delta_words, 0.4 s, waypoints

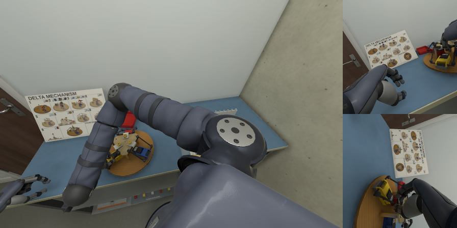R -297 553 233, 32 80 51, -74 -13 66, 13, tips 15 33 125, 24 61 125, 6 61 126, -10 40 66, -21 39 59. L -544 565 119, 27 88 38, 19 34 -92, 16, tips 15 -31 124, 24 -62 125, 6 -63 126, -10 -40 66, -21 -39 59. Base. Head -55 46. Camera 666, 0 72 70, 100 0 0

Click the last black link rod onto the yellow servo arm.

R left 6 down 1 near 5 tipaway 0 open 1t500500500i500500500m500500500r500500500l501500499 L open 1t500500500i500499500r500500500l500500500 B500500500
